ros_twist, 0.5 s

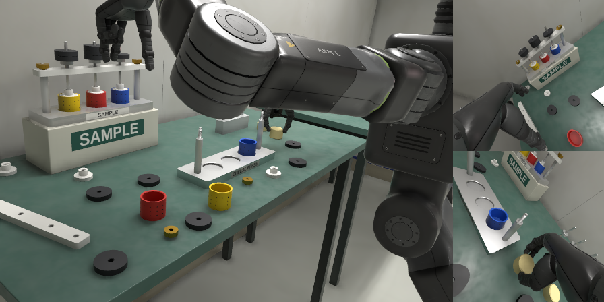R 457 -204 928, 0 -1 -100, 87 49 0, 38, tips 15 19 124, 24 71 125, 6 72 125, -10 41 60, -21 41 54. L 471 389 1172, 0 0 -100, -100 0 0, 96, tips 15 12 123, 23 -106 124, 6 -106 125, -10 -40 66, -22 -39 60. Base. Camera -121 855 1272, 55 -76 -35, -78 -61 9

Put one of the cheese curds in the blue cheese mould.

right_twist: {linear: {x: -0.001, y: 0.023, z: 0.193}, angular: {x: 0.00, y: 0.00, z: 0.01}}
right_gripper: {position: 0.023}
right_thumb: {thumb_x: 0.000, thumb_y: 0.000, thumb_z: 0.000}
right_index: {index_x: 0.000, index_y: 0.000, index_z: 0.000}
right_middle: {middle_x: 0.000, middle_y: 0.000, middle_z: 0.000}
right_ring: {ring_x: 0.000, ring_y: 0.000, ring_z: 0.000}
right_little: {little_x: 0.000, little_y: 0.000, little_z: 0.000}
left_twist: {linear: {x: 0.000, y: 0.000, z: 0.000}, angular: {x: 0.00, y: 0.00, z: 0.00}}
left_gripper: {position: 0.096}
left_thumb: {thumb_x: 0.000, thumb_y: 0.000, thumb_z: 0.000}
left_index: {index_x: 0.000, index_y: 0.000, index_z: 0.000}
left_middle: {middle_x: 0.000, middle_y: 0.000, middle_z: 0.000}
left_ring: {ring_x: 0.000, ring_y: 0.000, ring_z: 0.000}
left_little: {little_x: 0.000, little_y: 0.000, little_z: 0.000}
cmd_vel: {linear: {x: 0.000, y: 0.000}, angular: {z: 0.000}}
